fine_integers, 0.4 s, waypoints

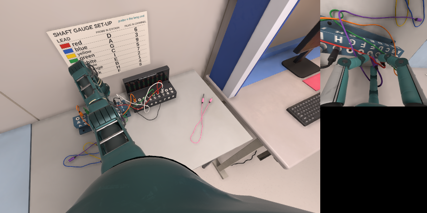R 600 219 997, -2 34 -94, -6 94 34, 26, tips 0 -21 153, 18 11 152, -18 10 152. Base. Camera 100 -14 1646, 55 -11 -83, -20 -98 0
60043,21859,99669,950,-30818,-5435,2567,0,-2136,15265,1827,1055,15246,-1814,1047,15220,0,0,0

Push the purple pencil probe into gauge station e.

60251,22332,99887,948,-30809,-5432,2509,0,-2200,15280,1788,1048,15232,-1799,996,15226,0,0,-1
